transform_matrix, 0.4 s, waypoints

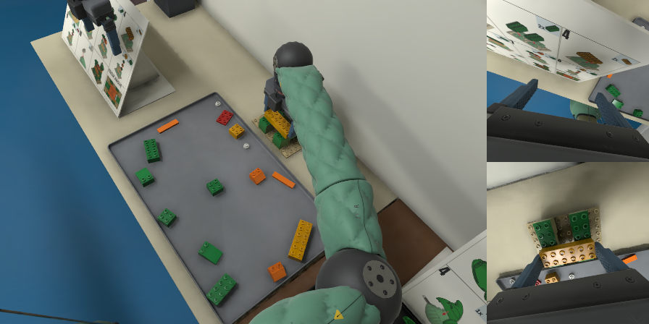R 911 52 845, 0 0 -100, -15 -99 0, 94. L 671 466 996, 0 0 -100, 0 -100 0, 110. Camera 383 -284 1594, 41 35 -84, 71 -70 5
right matrix: 0.989 -0.148 0.001 0.911 -0.148 -0.989 0.001 0.052 0.001 -0.002 -1.000 0.845; gripper: 0.094
left matrix: 1.000 0.000 -0.002 0.671 0.000 -1.000 -0.002 0.466 -0.002 0.002 -1.000 0.996; gripper: 0.110

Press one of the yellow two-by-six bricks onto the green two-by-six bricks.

right matrix: 0.989 -0.149 -0.002 0.911 -0.149 -0.989 -0.003 0.052 -0.001 0.003 -1.000 0.843; gripper: 0.107
left matrix: 1.000 0.000 -0.002 0.671 0.000 -1.000 -0.001 0.466 -0.002 0.001 -1.000 0.996
